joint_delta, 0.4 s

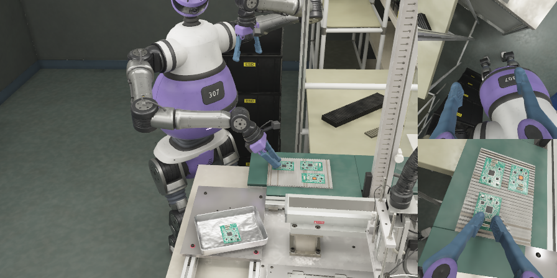R joints 80 30 -86 83 -104 51 9, 639 -83 26, 42 42 -81, 71 -70 0, 14. L joints 112 25 -69 116 -57 106 -81, 298 81 280, 0 0 -100, 0 -100 0, 100. Torso joints 259. Camera 1568 -983 967, -70 47 -54, 59 81 -6

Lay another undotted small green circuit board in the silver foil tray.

R550517496506479540613495 L500499500498500501499500
